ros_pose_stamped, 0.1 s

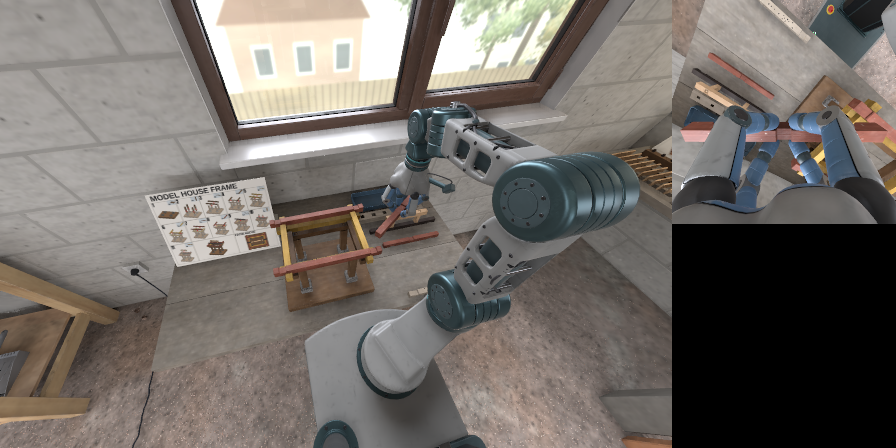R 416 -169 319, 0 -1 -100, 17 99 -1, 26, tips 0 -22 156, 22 0 156, 0 23 157, -23 0 157. Base. Head -14 52. Camera 13 144 829, 60 -15 -78, -25 -97 0
pose: {position: {x: 0.4162, y: -0.1691, z: 0.3191}, orientation: {x: 0.085, y: 0.996, z: -0.005, w: 0.001}}
gripper: {position: 0.0261}
thumb: {thumb_x: 0.0000, thumb_y: -0.0222, thumb_z: 0.1564}
index: {index_x: 0.0221, index_y: 0.0000, index_z: 0.1565}
middle: {middle_x: 0.0000, middle_y: 0.0229, middle_z: 0.1566}
ring: {ring_x: -0.0226, ring_y: 0.0000, ring_z: 0.1570}
base: {forward: 0.0000, left: 0.0000, turn_left: 0.000}
head: {pan: -0.251, tilt: 0.902}

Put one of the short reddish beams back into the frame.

pose: {position: {x: 0.4184, y: -0.1159, z: 0.3200}, orientation: {x: 0.003, y: 1.000, z: 0.000, w: -0.002}}
gripper: {position: 0.0111}
thumb: {thumb_x: 0.0000, thumb_y: -0.0148, thumb_z: 0.1531}
index: {index_x: 0.0098, index_y: 0.0000, index_z: 0.1503}
middle: {middle_x: 0.0000, middle_y: 0.0109, middle_z: 0.1512}
ring: {ring_x: -0.0095, ring_y: 0.0000, ring_z: 0.1506}
base: {forward: 0.0001, left: 0.0000, turn_left: 0.000}
head: {pan: -0.253, tilt: 0.901}
